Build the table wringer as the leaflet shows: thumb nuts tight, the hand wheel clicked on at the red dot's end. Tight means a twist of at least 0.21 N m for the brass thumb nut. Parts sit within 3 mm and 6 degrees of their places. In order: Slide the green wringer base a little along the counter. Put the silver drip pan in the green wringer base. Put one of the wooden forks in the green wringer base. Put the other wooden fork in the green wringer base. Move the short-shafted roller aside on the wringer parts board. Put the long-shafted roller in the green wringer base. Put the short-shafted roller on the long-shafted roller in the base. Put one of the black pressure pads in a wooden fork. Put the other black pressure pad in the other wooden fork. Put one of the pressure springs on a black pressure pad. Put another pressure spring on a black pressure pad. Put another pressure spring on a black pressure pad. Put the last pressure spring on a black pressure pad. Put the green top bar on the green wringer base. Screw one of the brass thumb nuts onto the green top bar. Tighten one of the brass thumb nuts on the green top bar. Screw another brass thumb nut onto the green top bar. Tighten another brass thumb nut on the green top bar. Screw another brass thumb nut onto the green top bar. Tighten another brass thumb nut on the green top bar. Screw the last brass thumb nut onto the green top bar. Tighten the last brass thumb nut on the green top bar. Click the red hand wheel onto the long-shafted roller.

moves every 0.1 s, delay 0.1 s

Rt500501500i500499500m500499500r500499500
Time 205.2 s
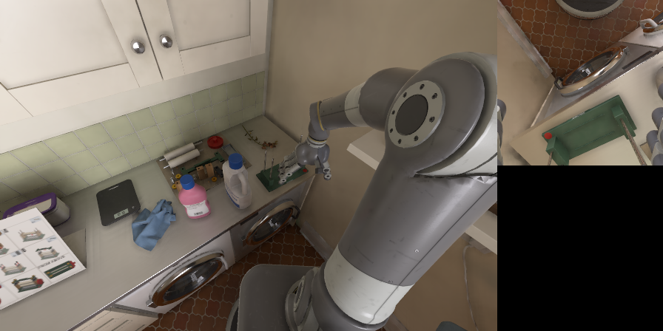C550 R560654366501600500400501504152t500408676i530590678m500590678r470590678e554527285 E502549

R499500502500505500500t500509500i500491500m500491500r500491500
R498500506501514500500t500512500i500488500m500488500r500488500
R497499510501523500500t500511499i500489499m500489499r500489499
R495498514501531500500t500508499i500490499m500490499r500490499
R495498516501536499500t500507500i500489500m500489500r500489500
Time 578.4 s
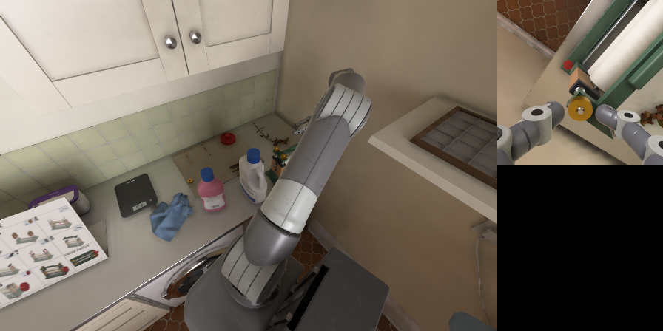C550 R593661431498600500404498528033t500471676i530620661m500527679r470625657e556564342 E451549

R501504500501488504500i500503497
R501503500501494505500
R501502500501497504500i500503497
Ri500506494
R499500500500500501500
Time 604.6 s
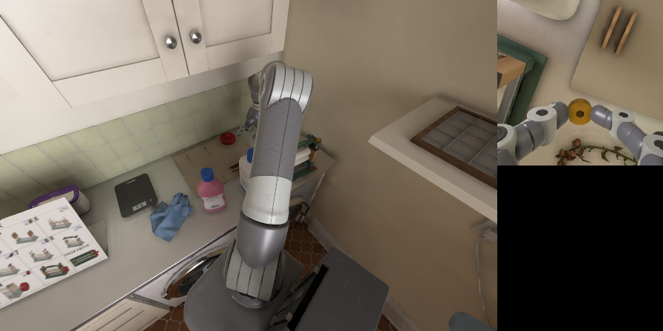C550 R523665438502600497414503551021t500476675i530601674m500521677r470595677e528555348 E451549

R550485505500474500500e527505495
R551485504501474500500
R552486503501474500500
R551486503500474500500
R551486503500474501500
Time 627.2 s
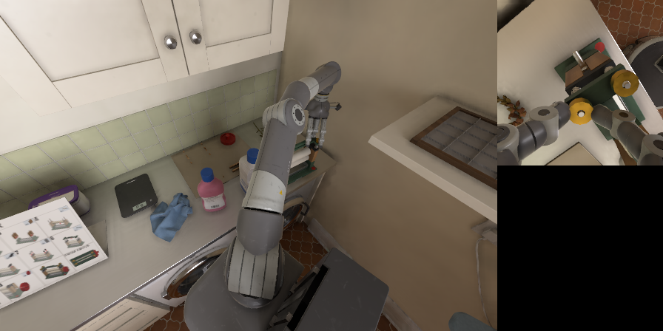C550 R584662443498600492470491405021t500478676i530599675m500522678r470599675e532588367 E451549

R501500499500544501500
R501500499500534501500
R500500499500519500500
hold
hold
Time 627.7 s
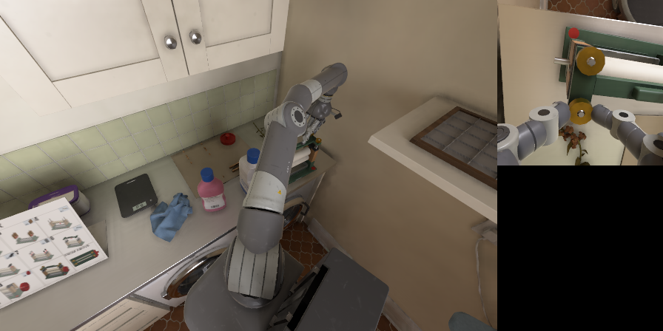C550 R585662444493600495420491441021t500478676i530599675m500521678r470599675e532589367 E451549

R500499499500498500500t500508497m500486495r500500499
R500498499500495500500t500503499m500495499r500500499
R499496499501486499500t500499500m500501500r500501500
R499495499503476497500t500498500m500502500r500501500
R499495499504463497500t500497500m500503500
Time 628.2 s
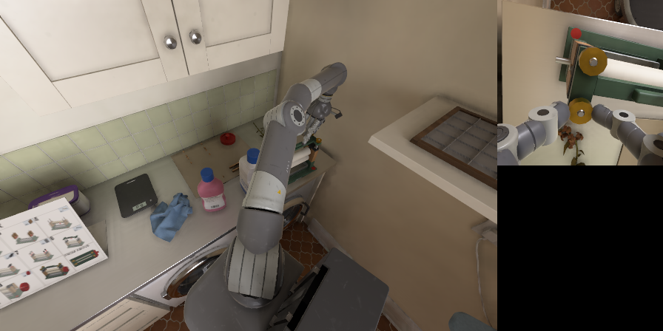C550 R585661443495600495430493429024t500476676i530599675m500523679r470600675e529586367 E451549

R498496499504452497500t500496500m500504500
R499498500503448499500t500495500i500512492r500512493
R499499500501447500500i500519488r500519488
R500500499500446499500t500498500i500519487r500518487
R500499500500446500500i500513490m500500499r500513490
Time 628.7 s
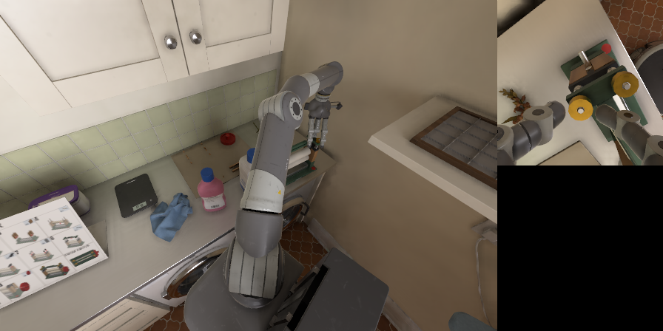C550 R584660443500600499517499401033t500471676i530613666m500527679r470613667e527578364 E451549

R500499500500447500500r500508493
R500499499500448500500i500508493r500508493
R499500499500447500500
R500500500500447500500i500505496r500504496
R500500500500447500500i500502498
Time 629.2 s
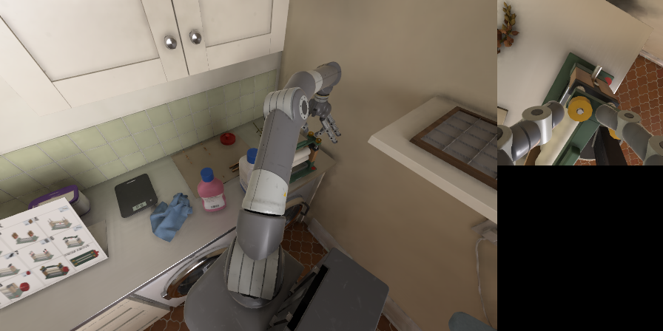C550 R583660443501600500594499465033t500471676i530624658m500527678r470622659e531573360 E451549

R500500499500447500500r500503497
R500499499500448500500r500503497
R500499499500449500500
R500499500500450500500
R500500500500450500500
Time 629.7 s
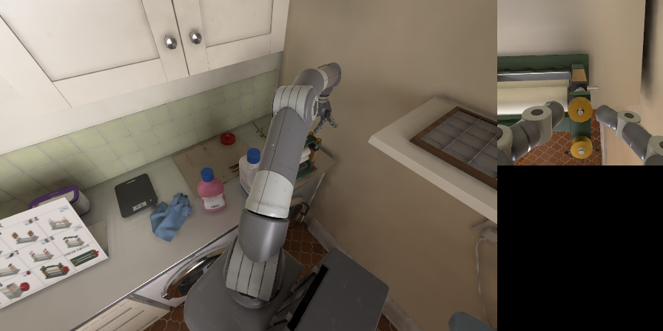C550 R584660442501600501579499561033t500471676i530624657m500527678r470621660e536569357 E451549

R500500500500450500500r500503497
R500500500500450500500
R501499499500450500500
R501499499500451500500r500503497
R500499500500452500500
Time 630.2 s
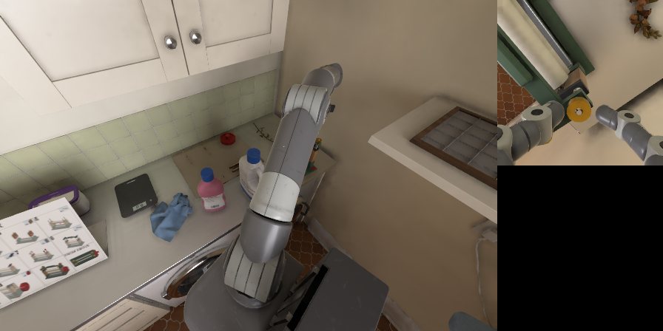C550 R585660442500600502494498600033t500471676i530624657m500527678r470620661e542568354 E451549

R500500500499452500500r500503497e514505497
R500500500499452500500r500503497
R501501500500452500500r500503497
R500501500500453500500r500503497
R500501500500459500500r500503497
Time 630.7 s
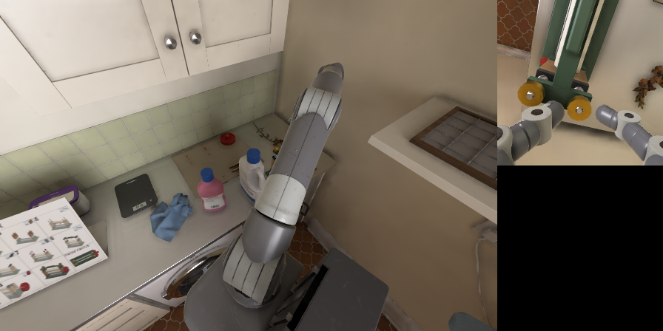C550 R585660442499600500416499554033t500471676i530624657m500527678r470617663e548571352 E451549

R499503500500468501500r500504496
R500504500500479502500
R501503500501487503500r500506495
R501503500501493504500
R500502500500497504500
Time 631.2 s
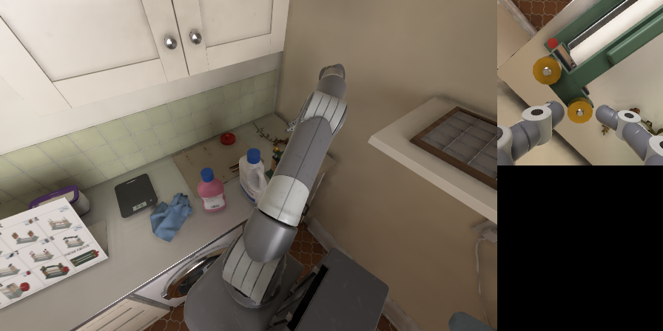C550 R585662443495600500401495510033t500471676i530624657m500527678r470616664e551574352 E451549

Rr500505496
R500500500r500505496
Rr500505496
Rr500504496
Rt500506499m500496500
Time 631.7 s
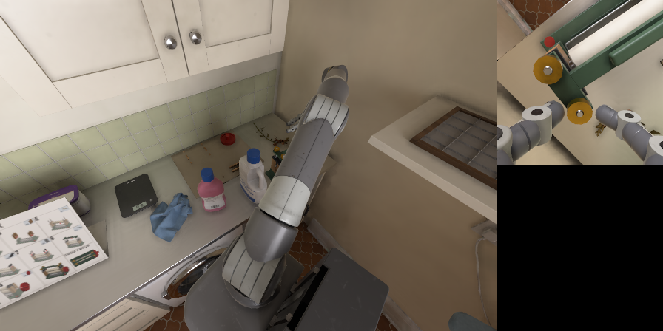C550 R585662443493600500401493509033t500471676i530624657m500527678r470622659e552575353 E451549

R500500500500501500500m500489500
R500500499500503500500t500506500m500490500
R499500499500506499500t500505500m500495500
R500500500500510498500t500502499m500497498
R500500500500518498500t500505498i500495504m500490496r500495504
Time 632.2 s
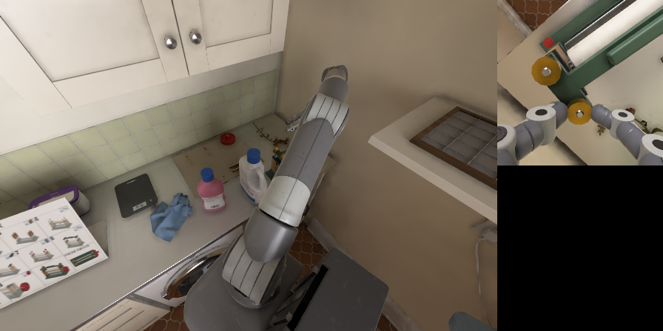C550 R585662443494600501401494516023t500475676i530624657m500521679r470624657e551574352 E451549

R499499500499527497500t500509497i500493506m500484494r500493506
R499499499498537497500t500510496i500492506m500483494r500492506
R499499499499544498500t500509497i500492506r500492506
R499499499499547499500t500510497i500492506r500492506
R499499499500548499500i500492505r500492505
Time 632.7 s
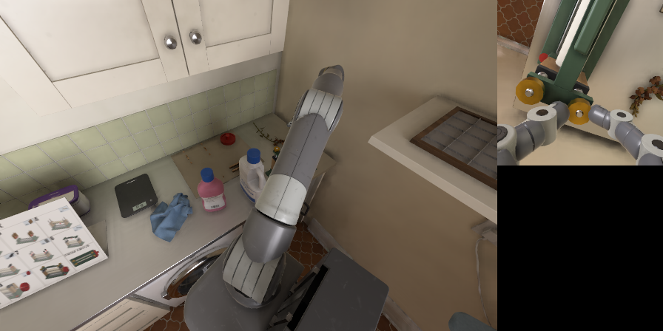C550 R585662442499600501432498573020t500476675i530615665m500519677r470615665e546570353 E451549

R499500499500548500500i500492505r500492505
R499499499500548500500i500492505r500492505
R499500500500549500500i500492505r500492505
R499500500500550500500i500492505r500492504
R498499500500551500500i500493504r500491504
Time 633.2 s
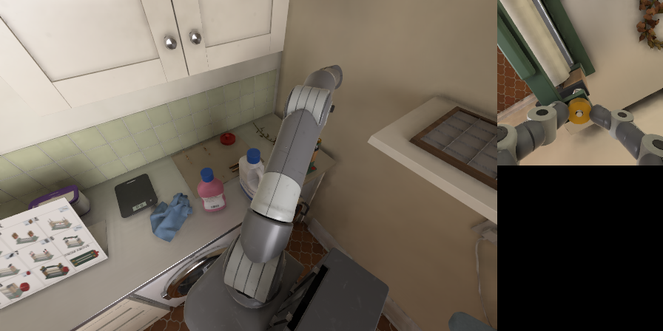C550 R585662442500600501519499598021t500476676i530602673m500520678r470602672e539569355 E451549

R498500500500551500500
R498500500500551500500
R498500500500551500500
R498500501500551500500
R498499501500552500500e494506505
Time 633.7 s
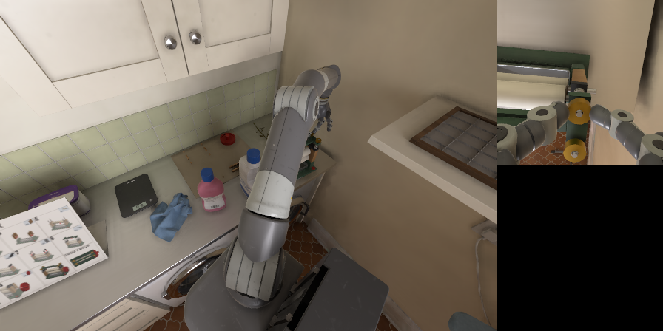C550 R584662442501600501593499537021t500476676i530597676m500520678r470595675e533571359 E451549

R499499501500553500500
R499500501500553500500
R499499501501553500500
R499499501501553500500
R499500502499554500500
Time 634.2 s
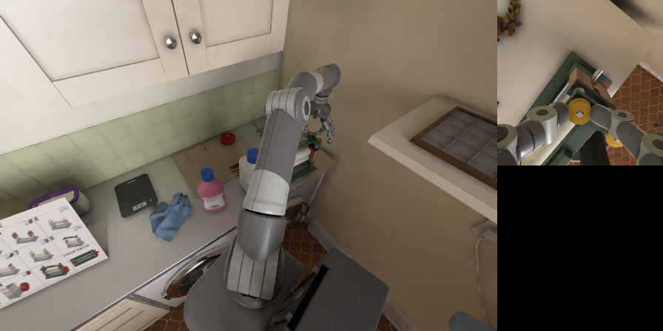C550 R584662442501600500580499440021t500476676i530597676m500520678r470595676e529575362 E451549

R500500502497554499500
R500500502495553498500
R501500502495553499500
R501500501497553500500
R501500500498553500500
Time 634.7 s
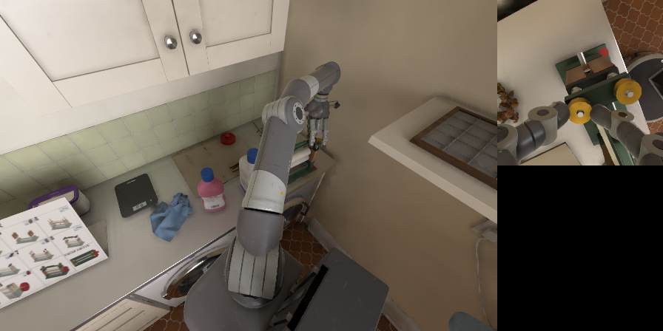C550 R584662443499600492489492401021t500477676i530597676m500521678r470595676e531587367 E451549

R501500500499551500500
R501500500500544500500t500509497m500482493r500499501
R501500500500533500500
R500500500500517500500
hold
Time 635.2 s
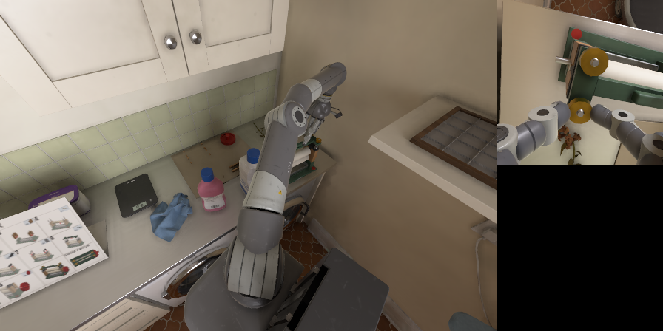C550 R585662444493600494421491439021t500477676i530597676m500521678r470595676e532589367 E451549

hold
R500499500500498500500t500506498m500487496
R500499500500495500500t500502499m500496499
R500497500501487499500t500499500m500501500
R499495499503476497500t500498500m500502500
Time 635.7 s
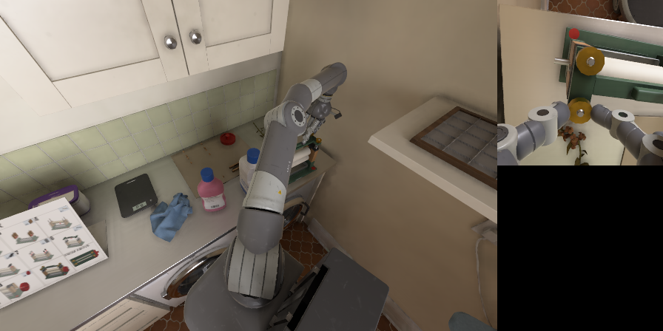C550 R585662443494600494424492435022t500477676i530597676m500522679r470594676e531588367 E451549

R499495499504463497500t500496500m500503499
R499496499504452498500t500495500i500502499m500504499r500502499
R500499500503447499500i500514492r500515492
R500500500501446499500i500520487r500520489
R499499499500447500500i500520487r500520488
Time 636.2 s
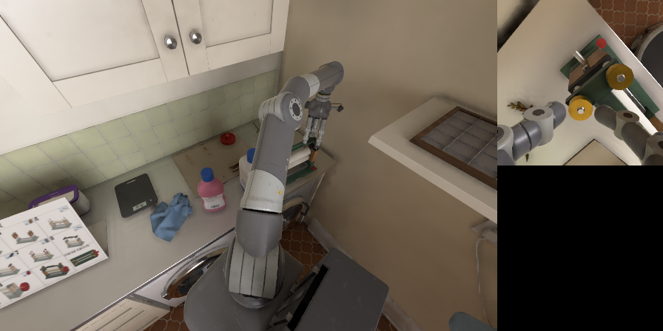C550 R584660444500600499497499400032t500472676i530605672m500527678r470602672e527579364 E451549

R499499499500447500500i500514489r500515489
R500500500500447500500i500509493r500511491
R500499500500447500500
R500500499500447500500i500503498
R499499499500447500500r500502498
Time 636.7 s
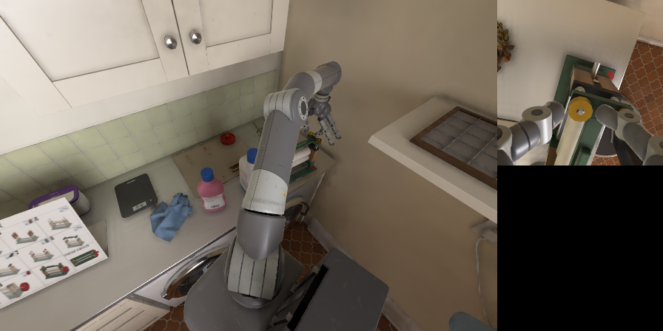C550 R584660443501600500584499446033t500471676i530624658m500527678r470623658e530574361 E451549

R500499500500447500500
R500499500500447500500i500502498
R500500499500449500500i500502498
R499500499500450501500
R500499499500449501500
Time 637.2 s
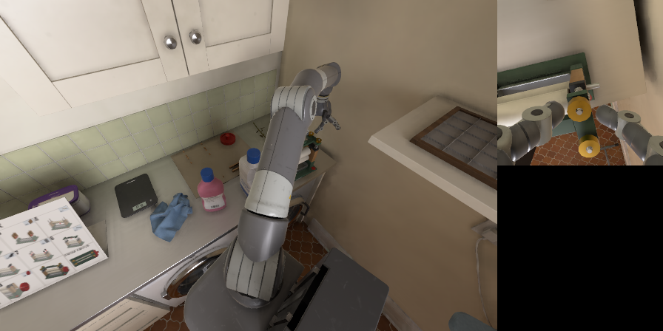C550 R584660442501600501590499544033t500471676i530623659m500527678r470624657e535570357 E451549

R500500500500449500500i500503497
R500500500500450500500
R500500500500450500500
R500499500500450500500
R501499500500451500500
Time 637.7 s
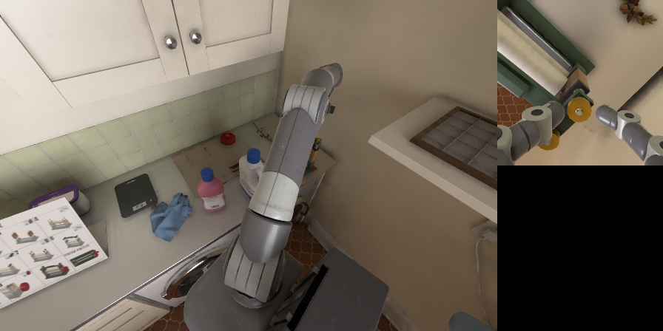C550 R585660442500600501513499599033t500471676i530622659m500527678r470624657e541569354 E451549

R500500500500452500500
R500500500500452500500
R500500500500452500500
R500500499500452500500
R500501499500454500500
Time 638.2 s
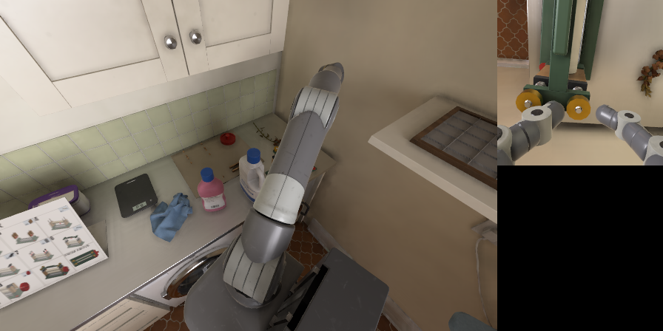C550 R585660442499600501427499569033t500471676i530622659m500527678r470624657e546570352 E451549

R500501500500460500500
R501503501500467500500
R500503501500478502500
R501503500500488503500
R501503499501494504500
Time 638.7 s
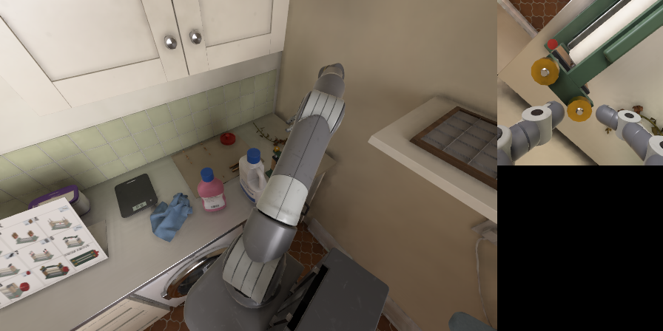C550 R585661443497600500401497513033t500471676i530622659m500527678r470624657e550573353 E451549

R500502499501497504500
hold
hold
R500500500500501500500t500505500i500502498m500495500
R500500500500503500500t500504500m500496500
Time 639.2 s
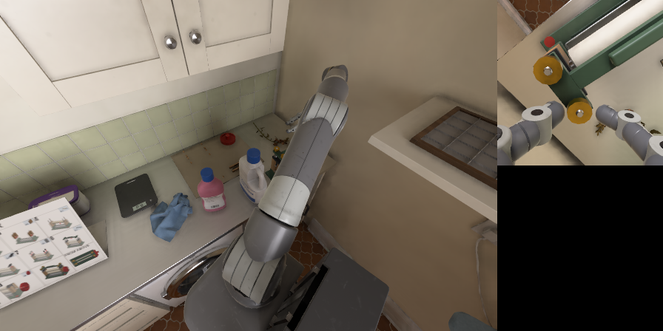C550 R585662443493600501401493509033t500471676i530622659m500527678r470624657e552574352 E451549

R500500500500506499500t500503499i500501499m500495499r500498502
R499500500500509499500t500503500i500503497m500497500r500501500
R499499499499517498500t500504500m500496500
R499499499499526497500t500499500e494493499
R499499500499535497500t500503499i500503497m500495498r500499501
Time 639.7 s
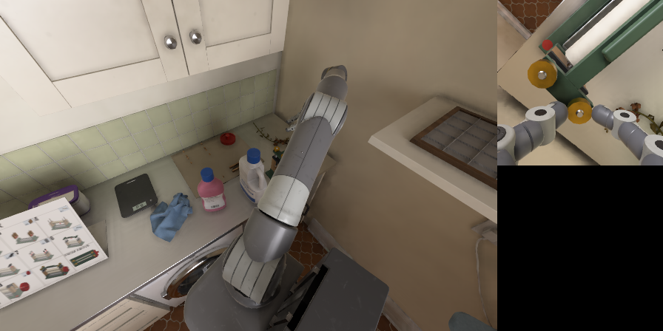C550 R585662443495600501405495531023t500476676i530621660m500522678r470625656e549572352 E451549

R499500500498543498500t500506498i500500499m500492497r500495504
R500500500499547498500i500498502m500491497r500493506
R499499500500548499500t500508498i500497503m500490497r500493506
R499499499500548500500i500497502m500489497r500492506
R499500500500549500500t500509497i500496503m500488496r500492506
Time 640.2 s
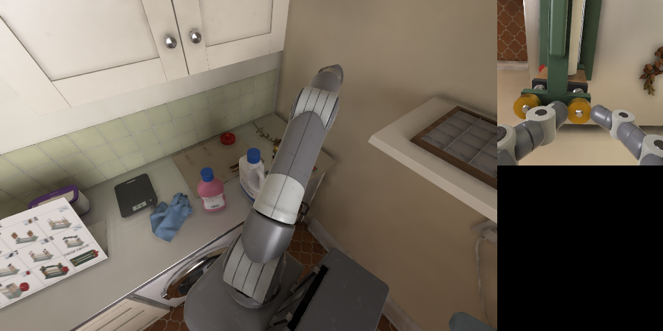C550 R585662442499600501461499592022t500475676i530616664m500521678r470618662e543569354 E451549

R499499500500549500500t500510497i500495503m500486495r500492506
R499499500500550500500i500493505m500485495r500492505
R499500500500551500500t500511496i500493505r500492505
R499499500500551500500i500492505r500493504
R499499500500550500500i500496502r500493504
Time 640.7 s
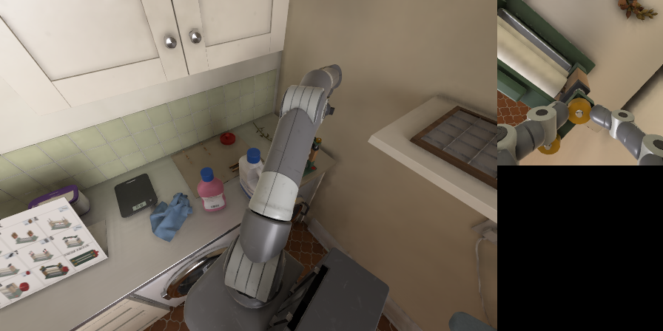C550 R584662442500600501554499584022t500476676i530608670m500521678r470606671e537569356 E451549

R499500501501550500500
R499499501501551500500i500497501r500495502
R499499501500552500500i500495502r500496502e493505506
R499500501500553500500i500494503m500484494r500496501
R500499501500553500500i500494503r500496501
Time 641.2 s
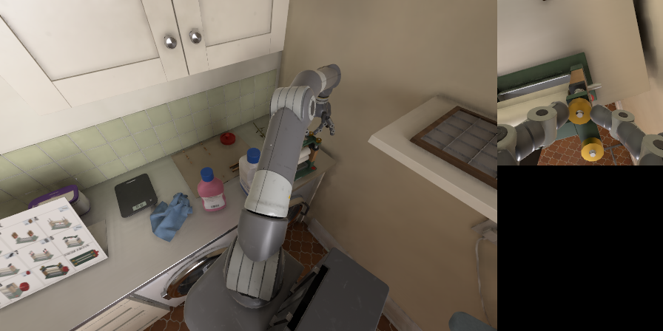C550 R584662442501600500600499500022t500476675i530600674m500521678r470598675e532572360 E451549

R500499501500553500500
R500500501500554500500
R500499501500554499500
R500499501497553498500
R500500502495553498500
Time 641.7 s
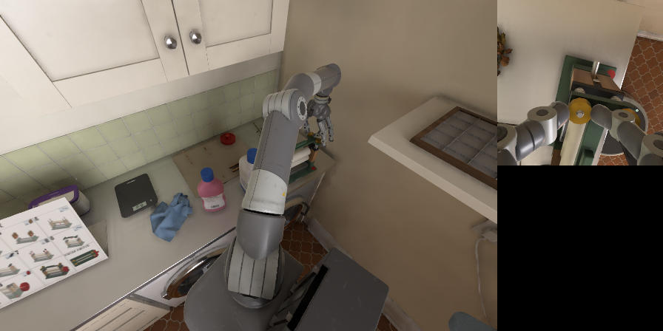C550 R584662443501600498551498414022t500476675i530596676m500522678r470594676e528579364 E451549

R501501502495554499500
R501502501496554500500
R501502500498554501500
R501503499500552501500
R502503499500545500500t500507498i500499500m500484495
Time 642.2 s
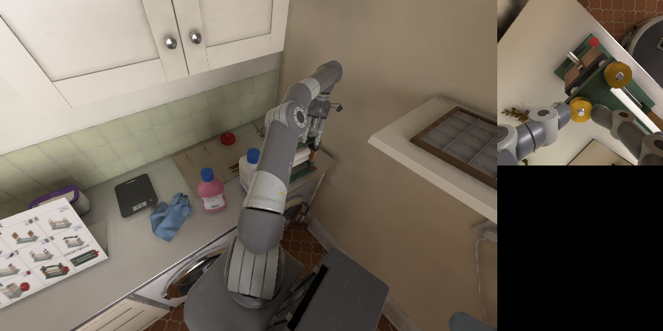C550 R584661444496600492452491413019t500478675i530596676m500520677r470594676e533589367 E451549

R503503497499535500500t500504499i500502499m500493498r500503499
R504504497499519500500t500503499i500507496m500498500r500508497
R503504498500506500500i500511494r500511495
Ri500511494r500511494
R501504498
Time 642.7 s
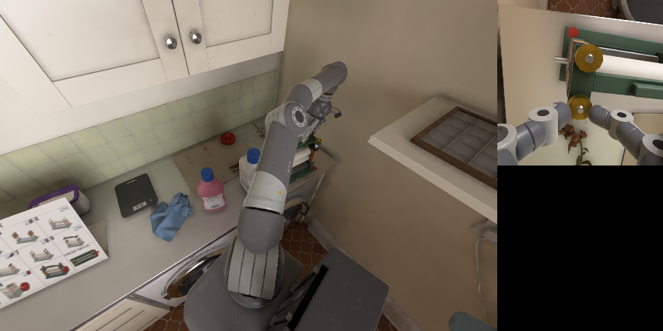C550 R585661444493600495420491441018t500478675i530603672m500519677r470603672e532589367 E451549

Ri500505497m500496499r500506497
hold
Rt500502500m500497500r500501499
R502503498499498500500t500501500i500499500m500499500r500498501
R501502498500495500500t500499500i500498501m500501500r500498501
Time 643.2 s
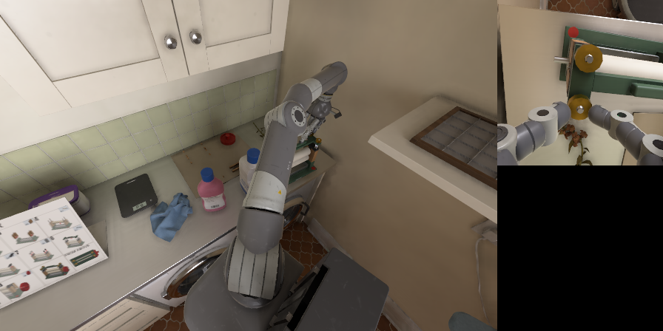C550 R585661444493600494421491440018t500477675i530609668m500519677r470609669e532589367 E451549

R501501498501486499500t500498500m500502500
R500499498503476497500t500496500m500504500
R500498499504467496500r500499500
R499498499504459497500m500503500
R500499499502456499500t500498500i500506497m500503500r500505496
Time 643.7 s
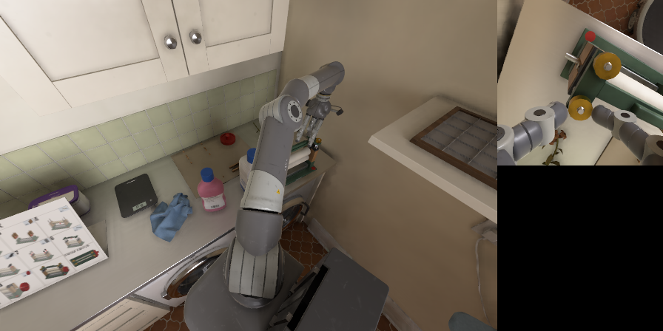C550 R584660444499600498460498408026t500474675i530608669m500523677r470607669e527581366 E451549

R500499500501456499500i500510494m500503501r500511493
R500500500500456500500t500498501i500512491r500511492
R500499499500456500500i500509492m500502501r500510493
R500499499500457500500i500507494r500507494
R500500500500458500500t500499500i500505496
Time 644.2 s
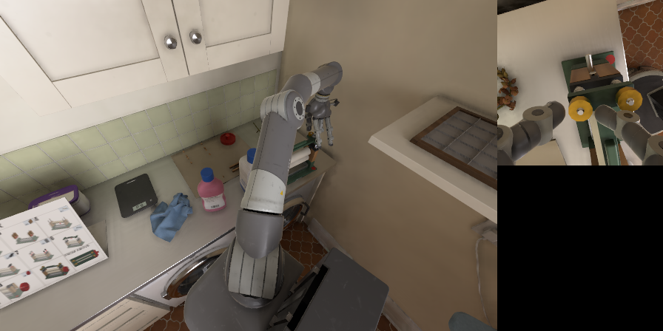C550 R584660443501600499544499410032t500471676i530622659m500526678r470623658e528577363 E451549

R499501500500462500500r500501499
R500503500500467500500r500505496
R500504499500477500500r500505496
R500503500500487500500
R500502500500493500500
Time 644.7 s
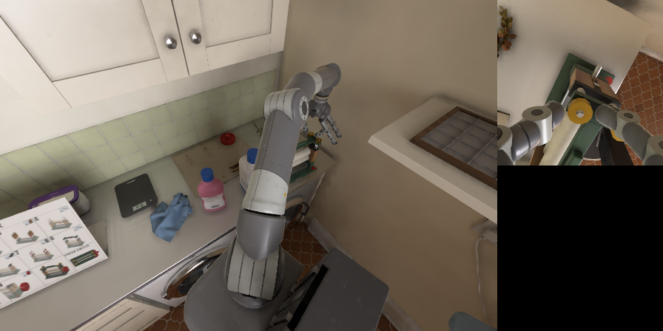C550 R584662443501600499584499445033t500471676i530625657m500527678r470624657e530575362 E451549

R499501500500497500500
R500500500500499500500
R500500500
hold
hold
Rt500504500m500496500
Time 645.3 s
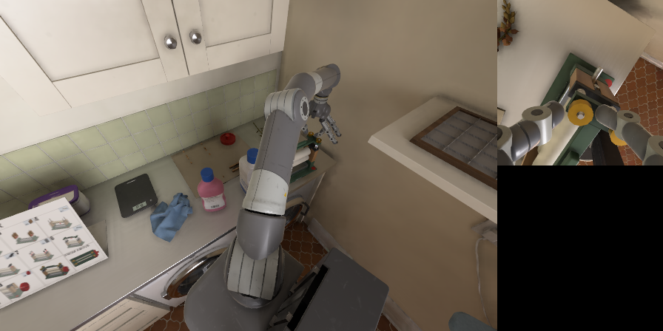C550 R583662443501600499585499448032t500471676i530625657m500527678r470623658e530575362 E451549

Rt500505500m500495500
Rt500505500m500495500
Rt500505500m500499500
Rt500501500m500498500
Rt500511496i500496503m500482493r500499501
Rt500521491i500493506m500465484r500496503
Rt500529486i500493506m500456475r500492506
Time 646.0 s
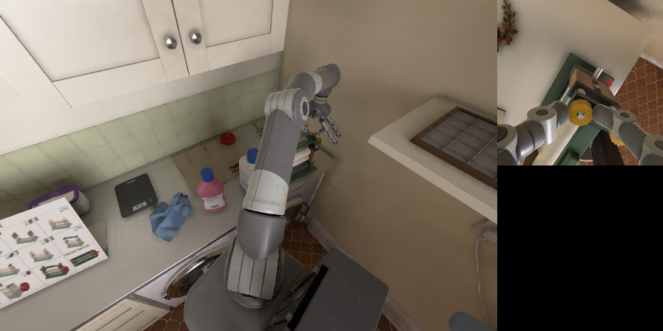C550 R584662443501600499585498448022t500477676i530621660m500522678r470622660e530575362 E451549

Ri500492506m500458477r500492506
Ri500492506m500457477r500492506
R499499499500501500500t500528487i500492506r500492505
R499498499500505499500i500492505r500492505
R499498499500511499500i500492505r500492505
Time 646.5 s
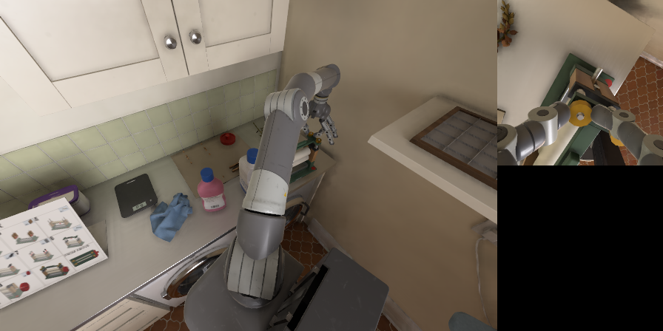C550 R583662443502600499583498445020t500477675i530609669m500521677r470609669e529575362 E451549

R499498499500518499500i500493504r500492505
R499498500500523500500i500492504r500492505
R500498500500525500500r500493504
R500499500500526500500i500494503
R500499500500526500500i500495502r500498501
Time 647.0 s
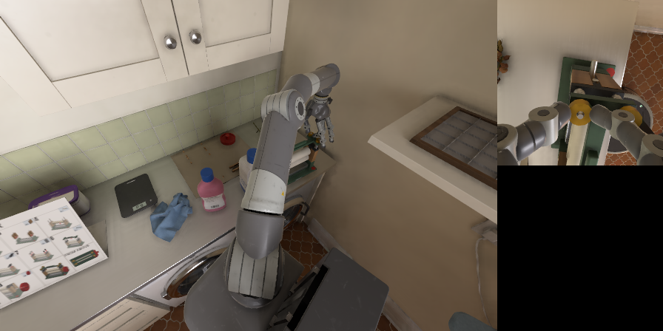C550 R584662443502600498553497415019t500478675i530599674m500520677r470598675e528578363 E451549

R499499500500526500500
R500499500500526500500
R500499500500526500500
R500499500500524500500
R500499499500520500500
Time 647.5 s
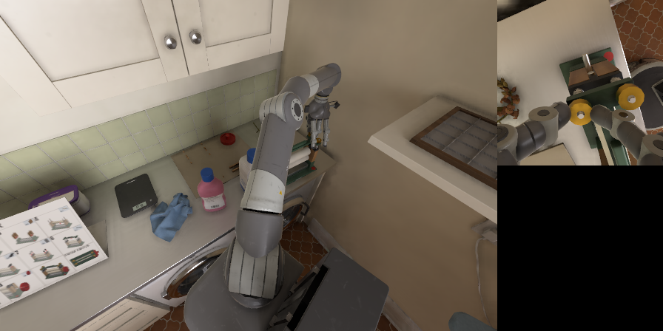C550 R584662443501600497508497400020t500478675i530595676m500521678r470598675e527580365 E451549

R500500499500512500500
hold
R498500499500502501500
hold
R498501499
